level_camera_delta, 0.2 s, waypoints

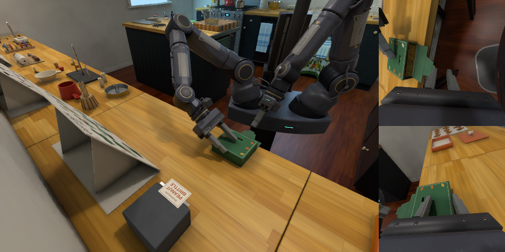R 121 444 460, 67 53 -51, -67 14 -73, 53. L 260 475 606, -46 84 -29, 46 50 73, 23. Base. Camera 1374, -2 62 78, 100 3 0

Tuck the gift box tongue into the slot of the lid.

R500505500500500502499 L511504502495514493500 B500500500
